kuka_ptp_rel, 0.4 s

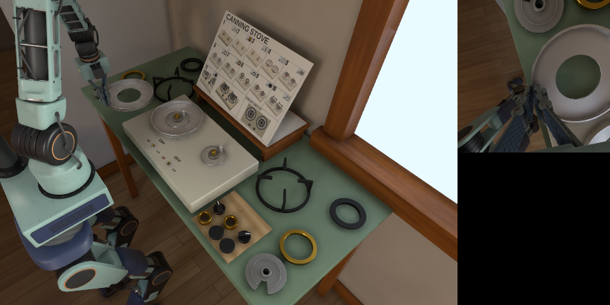R joints -31 24 26 120 -16 39 -22, 274 329 96, 0 1 -100, 100 -1 0, 4. Torso joints 355. Base. Camera 28 -707 895, 42 51 -75, 78 -62 1

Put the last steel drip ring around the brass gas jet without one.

PTP_REL {A1 9.60, A2 -10.73, A3 2.24, A4 4.90, A5 6.93, A6 4.25, A7 -11.97}
GRIP(0.0)
